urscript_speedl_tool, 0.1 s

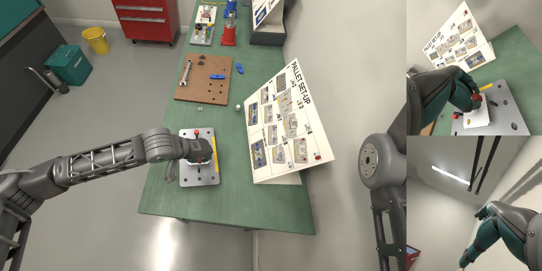R 199 -94 359, -13 37 92, 5 -92 38, 96, tips 15 -12 123, 21 106 124, 4 106 125, -13 107 122. L -13 580 234, -3 99 11, -94 0 -33, 15, tips 15 -31 125, 24 -61 126, 6 -62 125, -10 -43 56. Base. Head 6 60. Camera 1597, 0 87 50, 100 0 0

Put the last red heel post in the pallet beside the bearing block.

speedl(in_tool([0.000, 0.000, 0.000, 0.00, 0.00, 0.00]), a=5) # right
rq_move(0) # right
set_thumb([0.000, 0.000, 0.000]) # right
set_index([0.000, 0.000, 0.000]) # right
set_middle([0.000, 0.000, 0.000]) # right
set_ring([0.000, 0.000, 0.000]) # right
speedl(in_tool([0.000, 0.000, 0.000, 0.00, 0.00, 0.00]), a=5) # left
rq_move(254) # left
set_thumb([0.000, 0.000, 0.000]) # left
set_index([0.000, 0.000, 0.000]) # left
set_middle([0.000, 0.000, 0.000]) # left
set_ring([0.000, 0.000, 0.000]) # left
set_base([-0.145, 0.000, 0.01])
set_head([0.00, 0.00])
